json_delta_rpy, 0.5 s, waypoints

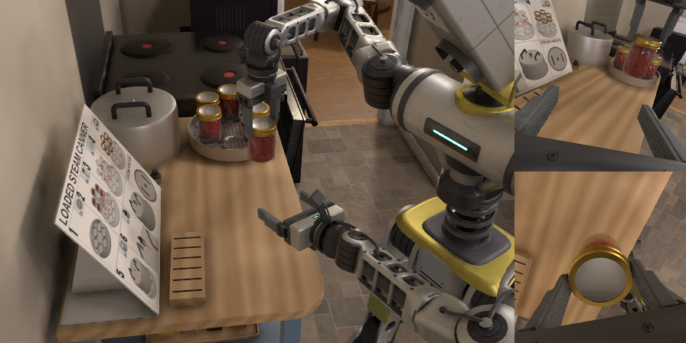R 216 -428 227, 0 -1 -100, -99 -17 1, 70. L 310 -203 178, 0 -98 -18, -100 0 0, 94. Base. Camera 840 490 891, -45 -67 -59, -83 55 1

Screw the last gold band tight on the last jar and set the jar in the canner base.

{"right": {"position": {"x": 78.0, "y": 85.9, "z": 17.2}, "rotation": {"roll": 0.4, "pitch": -0.1, "yaw": 63.5}, "grip": 0.52}, "left": {"position": {"x": 0.0, "y": 0.1, "z": -0.2}}, "base": {"forward": -0.1, "left": 0.0, "turn_left": 0.0}}
